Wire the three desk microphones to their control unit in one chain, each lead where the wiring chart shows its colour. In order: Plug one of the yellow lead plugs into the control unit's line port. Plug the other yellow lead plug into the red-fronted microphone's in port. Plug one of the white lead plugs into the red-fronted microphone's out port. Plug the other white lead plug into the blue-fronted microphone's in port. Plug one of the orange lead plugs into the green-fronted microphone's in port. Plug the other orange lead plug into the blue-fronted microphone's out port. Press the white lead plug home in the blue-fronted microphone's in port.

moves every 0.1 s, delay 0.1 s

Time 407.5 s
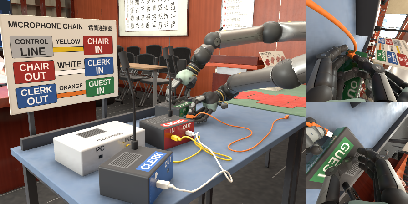C513 R519562546445582483421442480003t500490644i523510647m500510647r477510647e631489573 L537572532417534456470406485003t500499641i523469649m500478649r477519612e609525476

hold
hold
hold
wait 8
Rt500485506
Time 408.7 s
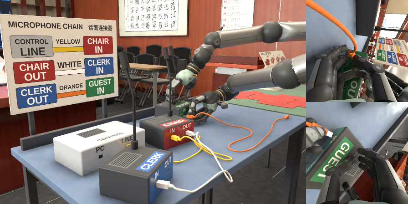C513 R519562546445582483421442480003t500490644i523510647m500510647r477510647e631489573 L537572532417534456470406485003t500499641i523469649m500478649r477519612e609525476

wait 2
L502500498500503500500
L504500496501507499500
L503499494501510499500
Rt500486504 L500499495501512499500
